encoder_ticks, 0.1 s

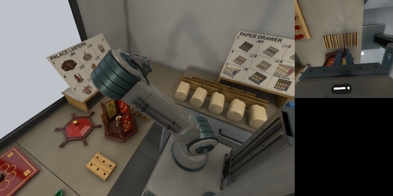R joints 144 -45 99 123 52 61 17, 419 -166 958, 0 0 -100, -100 1 0, 12. Torso joints 513. Base. Camera 101 339 1525, 34 -63 -70, -87 -49 1
3684,1542,3173,3453,2642,2745,2240,12,513,0,0,2048

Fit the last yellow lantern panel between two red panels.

3684,1542,3173,3453,2642,2745,2240,7,513,0,0,2048
